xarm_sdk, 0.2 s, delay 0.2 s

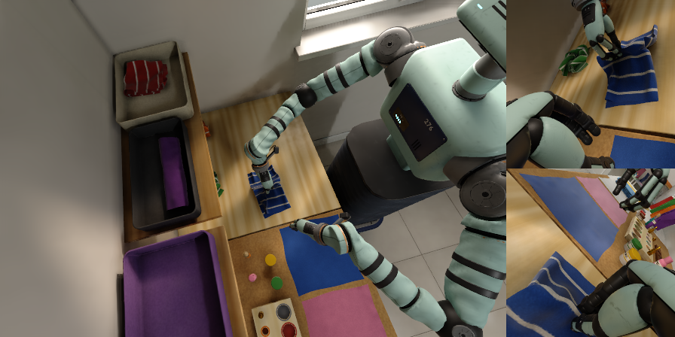R 501 -28 61, 0 0 -100, -4 100 0, 0, tips 13 30 105, 17 43 106, 3 43 106. L 425 173 122, 0 0 -100, -80 59 0, 25, tips 13 -20 104, 18 -58 105, 3 -58 105. Base. Camera 569 264 955, -3 -40 -92, -97 22 -7
right.set_servo_cartesian([500.9, -28.3, 60.6, -179.9, 0.2, -177.6])
right.set_gripper_position(0)
right.move_thumb(12.6, 30.4, 105.5)
right.move_index(17.4, 42.7, 105.7)
right.move_middle(3.3, 43.1, 105.8)
left.set_servo_cartesian([425.1, 173.0, 121.8, -180.0, 0.1, -126.5])
left.set_gripper_position(267)
left.move_thumb(12.7, -20.4, 104.5)
left.move_index(17.5, -58.5, 105.2)
left.move_middle(3.0, -58.3, 105.1)
base.move(0.0, 0.0, 0.0)

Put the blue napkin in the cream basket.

right.set_servo_cartesian([500.7, -28.2, 90.4, -179.9, 0.1, -177.6])
right.move_thumb(13.8, 43.7, 101.3)
right.move_index(16.9, 35.0, 102.9)
right.move_middle(3.6, 39.5, 103.9)
left.set_servo_cartesian([424.9, 173.0, 121.8, -180.0, 0.1, -126.5])
left.set_gripper_position(269)
left.move_thumb(12.6, -20.6, 104.8)
left.move_index(17.4, -58.4, 105.6)
base.move(-0.2, -0.2, 0.0)
